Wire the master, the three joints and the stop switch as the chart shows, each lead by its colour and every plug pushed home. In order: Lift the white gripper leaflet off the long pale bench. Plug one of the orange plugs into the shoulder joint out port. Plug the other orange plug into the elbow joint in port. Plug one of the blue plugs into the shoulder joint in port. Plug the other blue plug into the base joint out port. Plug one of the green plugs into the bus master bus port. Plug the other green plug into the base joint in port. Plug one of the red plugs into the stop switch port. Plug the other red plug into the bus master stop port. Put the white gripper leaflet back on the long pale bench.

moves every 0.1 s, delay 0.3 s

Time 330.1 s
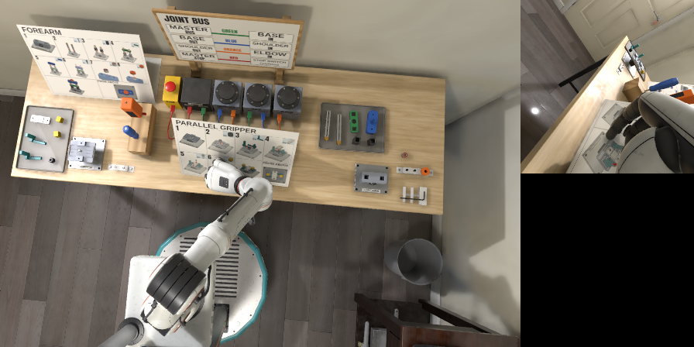C582 R467836298505592539401500511054t523515677i522619678m509562598r486558588l470557579e455697220

R505486465499500502500t500478499i500520499m500500504r500500503
R508481462499500503500t500481498i500519497m500500503r500500503l500500502
R514478463i500511498
R519477467l501499501
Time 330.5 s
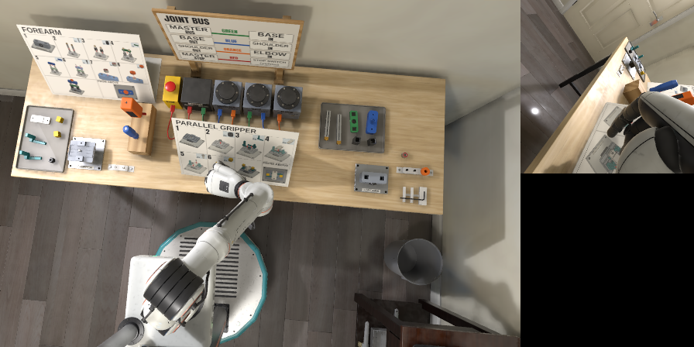C582 R467835293505592539401500512071t521504678i521629679m509562602r486557591l469556582e453696216

R524477474499500499500t500499500
R526478480499500498500
R523481485499500498500
R519485489499499498500
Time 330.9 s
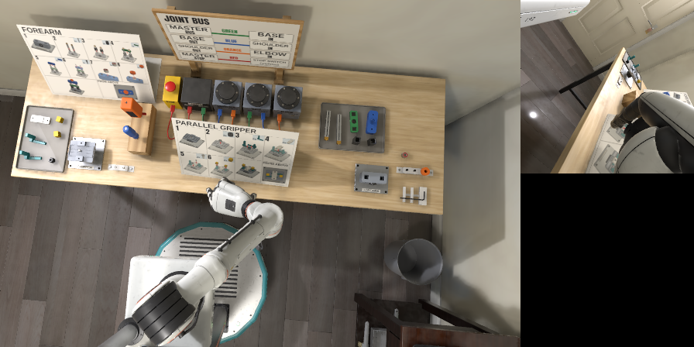C582 R472827279502592540401497512099t521485675i521648676m509562605r486557593l469556584e449692206

R511492494
hold
R500500500499500499500
hold
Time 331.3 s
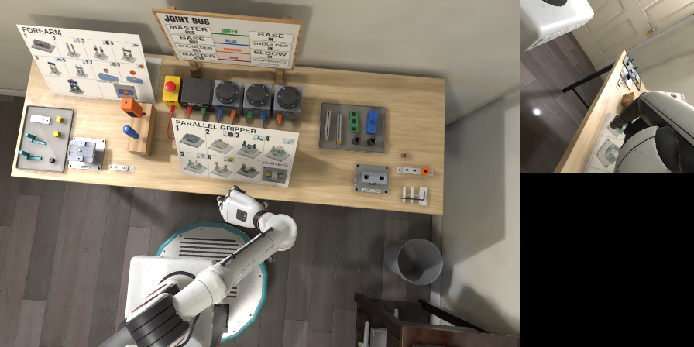C582 R483817270504592540401499512098t521485675i521646677m509562605r486557594l470555585e447691201

R499499499
hold
hold
hold
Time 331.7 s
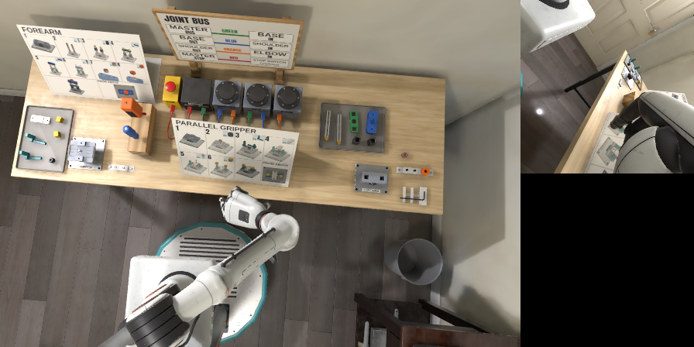C582 R484816270505592539401500512098t521485675i521646677m509562605r486557594l470555585e447691201

hold
hold
hold
hold
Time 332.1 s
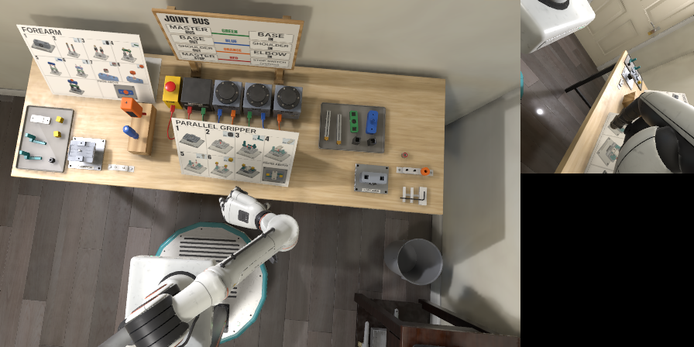C582 R484816270505592539401501512098t521485675i521646677m509562605r486557594l470555585e447691201

hold
hold
hold
hold
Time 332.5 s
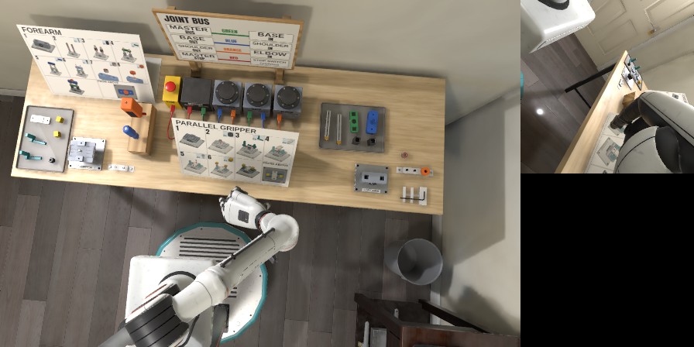C582 R484816270505592539401501512098t521485675i521646677m509562605r486557594l470555585e447691201

done
